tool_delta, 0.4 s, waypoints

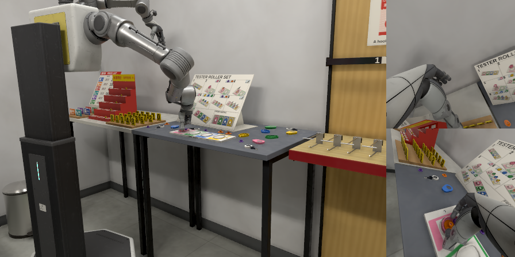R -66 323 1623, -12 99 1, 6 0 100, 16, tips 16 28 122, 18 75 123, 7 47 78, -11 44 69. L -218 -152 1999, 0 100 0, -51 0 -86, 104, tips 9 10 133, 25 -112 135, 7 -113 135, -11 -113 131. Base. Camera 1196, -1 19 98, 100 3 0

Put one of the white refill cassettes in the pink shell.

R492500471500500500502t499499501i499500501m500500502r500500502 L500500500500500500500
